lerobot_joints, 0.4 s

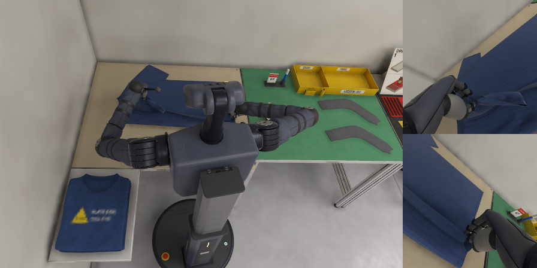R joints 51 63 -84 117 24 -64 82, 470 -278 55, -4 0 -100, 98 -18 -3, 0, tips 14 49 121, 22 55 126, 3 54 125, -12 47 122, -28 50 109. L joints 37 32 -36 95 32 -74 24, 611 197 130, 0 0 -100, -98 18 0, 0, tips 16 -42 122, 21 -58 125, 4 -58 125, -13 -53 122, -28 -55 109. Torso joints 779. Base. Camera -456 216 1338, 54 -19 -82, -21 -97 9
{"right_j1.pos": 51.1, "right_j2.pos": 63.4, "right_j3.pos": -84.4, "right_j4.pos": 117.2, "right_j5.pos": 23.7, "right_j6.pos": -63.7, "right_j7.pos": 82.2, "right_grip.pos": 0, "right_thumb_x.pos": 14.4, "right_thumb_y.pos": 48.6, "right_thumb_z.pos": 120.9, "right_index_x.pos": 22.1, "right_index_y.pos": 55.4, "right_index_z.pos": 126.3, "right_middle_x.pos": 3.1, "right_middle_y.pos": 53.7, "right_middle_z.pos": 125.4, "right_ring_x.pos": -12.2, "right_ring_y.pos": 47.1, "right_ring_z.pos": 121.8, "right_little_x.pos": -28.0, "right_little_y.pos": 49.7, "right_little_z.pos": 109.3, "left_j1.pos": 37.5, "left_j2.pos": 31.8, "left_j3.pos": -35.7, "left_j4.pos": 95.3, "left_j5.pos": 32.0, "left_j6.pos": -74.2, "left_j7.pos": 24.0, "left_grip.pos": 1, "left_thumb_x.pos": 15.6, "left_thumb_y.pos": -42.2, "left_thumb_z.pos": 122.3, "left_index_x.pos": 21.1, "left_index_y.pos": -57.7, "left_index_z.pos": 125.1, "left_middle_x.pos": 4.1, "left_middle_y.pos": -57.6, "left_middle_z.pos": 124.7, "left_ring_x.pos": -12.6, "left_ring_y.pos": -53.2, "left_ring_z.pos": 122.0, "left_little_x.pos": -27.8, "left_little_y.pos": -55.1, "left_little_z.pos": 109.0, "t1.pos": 778.7, "forward.pos": 0.0, "left.pos": 0.0, "turn_left.pos": 0.0}

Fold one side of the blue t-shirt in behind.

{"right_j1.pos": 51.5, "right_j2.pos": 62.5, "right_j3.pos": -84.3, "right_j4.pos": 115.0, "right_j5.pos": 25.9, "right_j6.pos": -62.9, "right_j7.pos": 80.6, "right_grip.pos": 0, "right_thumb_x.pos": 19.2, "right_thumb_y.pos": 71.3, "right_thumb_z.pos": 107.7, "right_index_x.pos": 19.6, "right_index_y.pos": 34.5, "right_index_z.pos": 117.0, "right_middle_x.pos": 4.3, "right_middle_y.pos": 44.3, "right_middle_z.pos": 120.5, "right_ring_x.pos": -12.2, "right_ring_y.pos": 47.1, "right_ring_z.pos": 121.8, "right_little_x.pos": -27.8, "right_little_y.pos": 50.1, "right_little_z.pos": 109.3, "left_j1.pos": 39.2, "left_j2.pos": 28.3, "left_j3.pos": -37.1, "left_j4.pos": 86.4, "left_j5.pos": 31.2, "left_j6.pos": -69.6, "left_j7.pos": 21.3, "left_grip.pos": 0, "left_thumb_x.pos": 16.2, "left_thumb_y.pos": -49.7, "left_thumb_z.pos": 119.5, "left_index_x.pos": 20.7, "left_index_y.pos": -50.5, "left_index_z.pos": 122.6, "left_middle_x.pos": 4.4, "left_middle_y.pos": -55.7, "left_middle_z.pos": 123.7, "left_ring_x.pos": -12.6, "left_ring_y.pos": -54.0, "left_ring_z.pos": 122.0, "left_little_x.pos": -27.7, "left_little_y.pos": -55.5, "left_little_z.pos": 109.0, "t1.pos": 778.6, "forward.pos": 0.0, "left.pos": 0.0, "turn_left.pos": 0.0}
